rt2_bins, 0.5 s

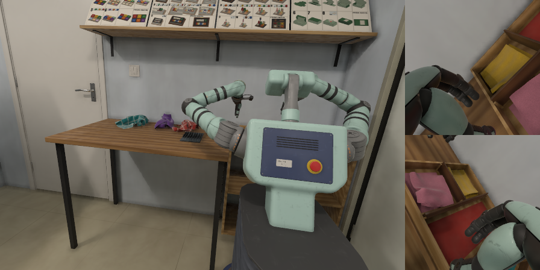R 465 -68 998, -1 1 -100, 94 34 0, 33, tips 13 16 105, 18 62 105, 3 62 105. L 601 184 959, 8 0 -100, -100 1 -8, 38, tips 13 -14 104, 18 -65 105, 3 -65 105. Base. Camera -640 231 1158, 96 12 -27, 14 -99 6

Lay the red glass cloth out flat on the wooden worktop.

0 126 129 129 128 127 128 151 128 128 128 128 128 128 128 128 128 126 129 129 128 128 128 134 128 128 128 128 128 128 128 128 128 128 200 128
